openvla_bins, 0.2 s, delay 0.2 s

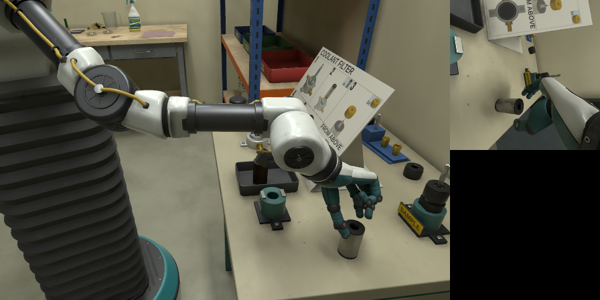R 242 133 561, 34 93 15, 74 -36 57, 56, tips 15 11 124, 24 82 126, 7 82 125, -10 40 66, -21 39 59. Base. Camera 491, -2 -86 -52

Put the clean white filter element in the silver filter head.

128 130 129 128 128 128 148 128 128 128 128 128 128 128 128 128 128 128 128 128 128 128 128 128 128
